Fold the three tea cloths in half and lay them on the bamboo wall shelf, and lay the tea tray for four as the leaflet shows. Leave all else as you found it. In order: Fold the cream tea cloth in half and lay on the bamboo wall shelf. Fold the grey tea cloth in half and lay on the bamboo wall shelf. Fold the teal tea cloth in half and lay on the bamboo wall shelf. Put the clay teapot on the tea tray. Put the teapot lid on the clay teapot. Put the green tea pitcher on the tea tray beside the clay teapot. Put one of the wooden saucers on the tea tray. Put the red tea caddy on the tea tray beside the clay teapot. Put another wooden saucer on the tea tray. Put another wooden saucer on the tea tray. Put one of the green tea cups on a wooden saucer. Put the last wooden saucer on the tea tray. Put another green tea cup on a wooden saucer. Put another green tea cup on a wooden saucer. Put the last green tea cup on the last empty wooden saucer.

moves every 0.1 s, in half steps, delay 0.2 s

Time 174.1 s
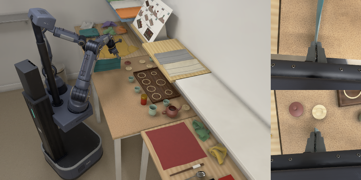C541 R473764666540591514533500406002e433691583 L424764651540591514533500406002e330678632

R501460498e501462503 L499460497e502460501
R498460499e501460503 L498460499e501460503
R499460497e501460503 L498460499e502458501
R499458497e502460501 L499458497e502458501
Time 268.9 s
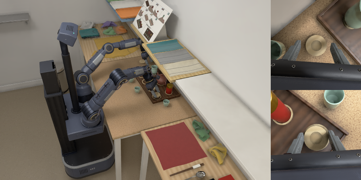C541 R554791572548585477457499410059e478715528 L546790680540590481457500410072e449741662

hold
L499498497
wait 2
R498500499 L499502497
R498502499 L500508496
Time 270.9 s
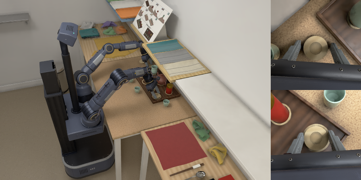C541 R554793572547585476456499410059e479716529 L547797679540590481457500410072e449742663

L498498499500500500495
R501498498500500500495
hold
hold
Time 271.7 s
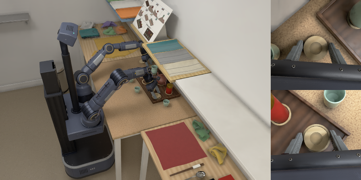C541 R554794571547585476456499410066e479716529 L547797679540590481457500410059e449742663

hold
R498498499501500498504 L497498498500500500495
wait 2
R498498499500500500497
hold
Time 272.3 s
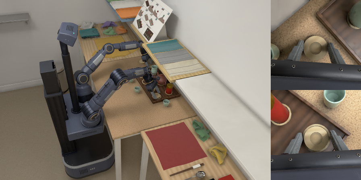C541 R554793571548585476456500410070e479716529 L546797679540590481457500410059e449742663

hold
hold
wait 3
R497484498 L495480497
R494468498 L492460495
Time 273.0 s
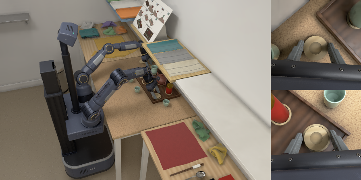C541 R554793572548585476456500410067e479716529 L546797679540590481457500410059e449742663

R494460498 L486450491
R496462500 L481456488
R498470496502496501500 L474472481500498500500
R501476491502492501500 L466484471500496500500
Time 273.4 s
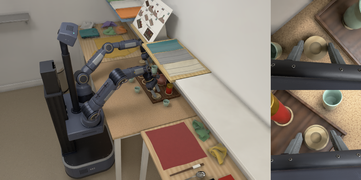C541 R553788571548585476456500410067e477714528 L545789678540590481457500410059e447738662

R505482484501486503500 L455492459500494500500
R508484479501482503500 L449494453500492500500
R510486473501478503500 L448494451500490500500e443454492
R509488470501474503500 L455496448500490500500e453462489
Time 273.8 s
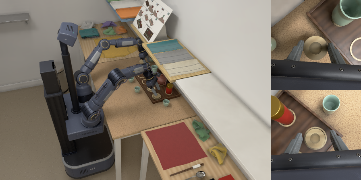C541 R554783570548586480463499407067e475713523 L537787672541590482460500408059e436727661

R511490471501472503500 L467496444499492502500e469466482
R512490470501472503500 L479496437499492502500e480470475
R511494471501472503500 L486496429500490500500
R510496473501474503500 L491498425500490500500
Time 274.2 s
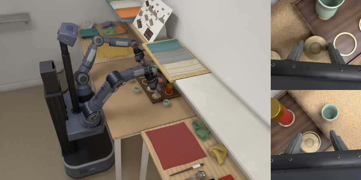C541 R557781564549587490481499402067e474711515 L529786661542590485467500406059e428719657

R512498474501476503500 L496496424500490500500
R513500475501476503500 L504498427500492500500
R516504475501476503500 L510496428500492500500
R515506476501476503500 L515498431500492500500
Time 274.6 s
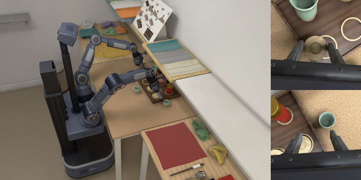C541 R559780558548588499500499400067e473712508 L528786645543590488474500403059e427715651

R516508475501476503500 L518498431500492500500
R518508476501476503500 L517500433500492500500
R517508477500478504500 L514500440
R513508483498480503500 L513502454500496500500
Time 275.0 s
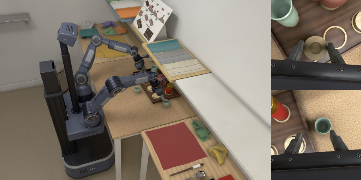C541 R563782553545589508518500402067e474713503 L532786631543590491480500402059e432713644

R512508484499482502500 L510506466
R510506488500486500500 L506510475
L503514481
R501500498500498500500 L502516485
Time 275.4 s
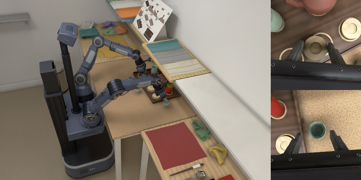C541 R567784550542590513531500405067e477716500 L535787622543590492482500402059e435714640

L502516489
L502514494
L499508497
hold
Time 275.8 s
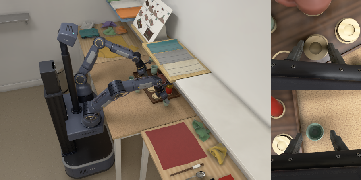C541 R567784549542590514533500406067e477716500 L536791619543590492482500402059e437715639

hold
hold
R497498501
hold
R496498502 L499498502
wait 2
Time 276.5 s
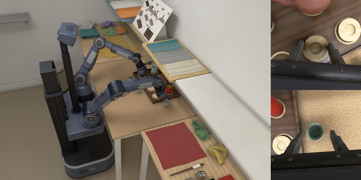C541 R567784549542590514533500406067e477716500 L536791618543590492482500402059e438715639

hold
R502506501 L497502501
R503514502 L496504500
R508520503 L496506500
R510524504500500500503 L497506498
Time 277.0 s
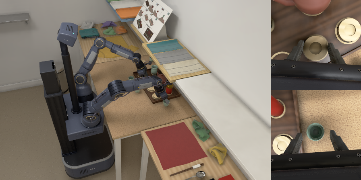C541 R568786550542590514533500406067e478716501 L536792619543590492482500402059e438715639

R510526504e523518501 L498506499
R510526504 L498504499
R510520504500500500496 L497502501
R508514503 L497502501
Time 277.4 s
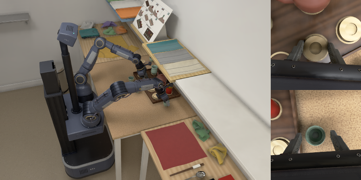C541 R570791550541590514533500406070e481719501 L536793618543590492482500402059e438715639

R503508502
R500502500500500500505 L497500501
hold
hold
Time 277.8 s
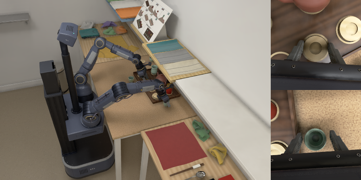C541 R571794551541590514533500406065e483720502 L536794618543590492482500402059e438715639

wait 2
R497498501500500500497 L497500501500500500515
R498498503 L497500501500500500514
R498498503500500500497
R498498503
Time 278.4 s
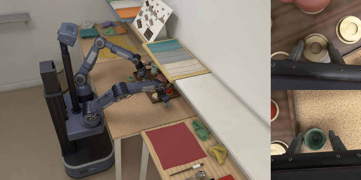C541 R571794551541590514533500406062e483720502 L536794618543590492482500402059e438715639

R499498502500500500497
hold
hold
R497498501500500500497
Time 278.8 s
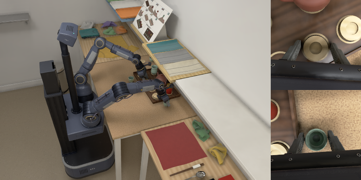C541 R571794551541590514533500406056e483721502 L535794619543590492482500402073e438715639

hold
R497498501500500500497
hold
R498498499500500500497
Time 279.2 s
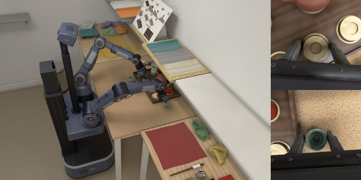C541 R571794551541590514533500406050e483721502 L536794618543590492482500402073e438715639

hold
R498498499499500497497
hold
R497500501500500500500
